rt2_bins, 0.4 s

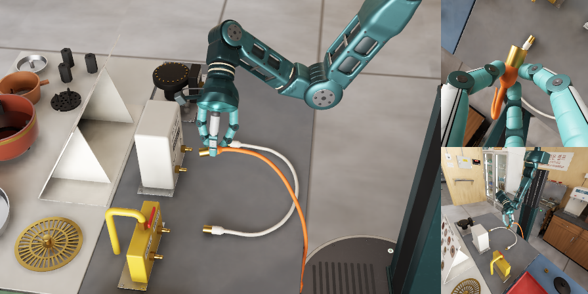R 486 163 1085, 8 32 -94, -2 -94 -33, 18, tips 0 -21 157, 12 7 156, -15 9 156. Base. Camera 363 1191 2070, 8 -72 -69, -100 -8 -3

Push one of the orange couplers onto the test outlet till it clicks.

0 127 126 136 130 129 125 249 128 128 128 128 128 128 128 128 128 128 128 128
